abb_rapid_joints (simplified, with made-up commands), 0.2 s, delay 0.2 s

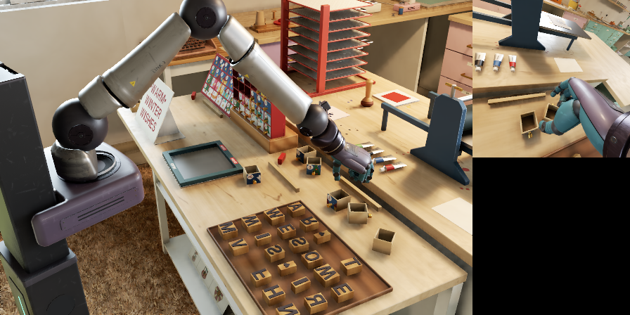R joints 26 54 -8 83 54 5 -22, 632 -319 112, 22 17 -96, 60 -80 0, 41, tips 15 9 125, 15 85 125, 6 44 74, -10 40 66, -21 39 59. Torso joints 750. Base. Camera -316 -928 788, 58 65 -49, 74 -67 -3
MoveAbsJ [26.2,53.9,-8.0,83.3,53.9,5.1,-22.4], v10, fine, tool0;
g_MoveTo 40.6;
Set_thumb [15.4,8.7,124.5];
Set_index [15.1,84.8,125.5];
Set_middle [6.1,43.8,73.9];
Set_ring [-9.5,40.2,65.7];
Set_little [-20.9,39.0,59.2];
Set_torso [749.7];
Set_base [0.0,0.0,0.0];

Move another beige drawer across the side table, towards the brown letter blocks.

MoveAbsJ [34.7,59.2,-1.0,78.0,50.8,5.3,-29.8], v200, fine, tool0;
g_MoveTo 40.8;
Set_thumb [15.3,8.4,124.5];
Set_index [15.2,84.5,125.5];
Set_middle [5.7,43.7,73.4];
Set_ring [-9.6,40.1,65.7];
Set_little [-20.7,39.0,59.3];
Set_base [0.0,-0.1,0.0];
